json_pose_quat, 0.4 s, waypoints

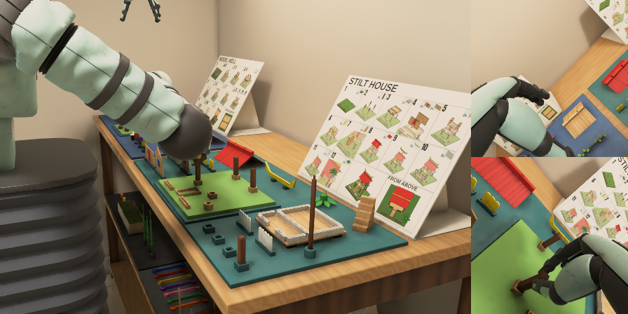R 411 51 82, 2 -5 -100, 100 -6 2, 0, tips 16 30 104, 17 47 104, 5 37 53. L 375 417 410, 0 0 -100, -100 0 0, 81, tips 13 10 103, 18 -89 104, 3 -90 105. Base. Camera 77 -902 388, 40 87 -28, 91 -41 0
{"right": {"position": [0.411, 0.051, 0.082], "rotation": [0.024, 0.729, 0.684, -0.008], "gripper": 0.000, "thumb": [0.016, 0.030, 0.104], "index": [0.017, 0.047, 0.104], "middle": [0.005, 0.037, 0.053]}, "left": {"position": [0.375, 0.417, 0.410], "rotation": [0.003, 0.707, -0.707, -0.001], "gripper": 0.081, "thumb": [0.013, 0.010, 0.103], "index": [0.018, -0.089, 0.104], "middle": [0.003, -0.090, 0.105]}, "base": [0.000, 0.000, 0.000]}

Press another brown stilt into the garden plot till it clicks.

{"right": {"position": [0.411, 0.051, 0.074], "thumb": [0.019, 0.045, 0.097], "index": [0.016, 0.034, 0.098]}}
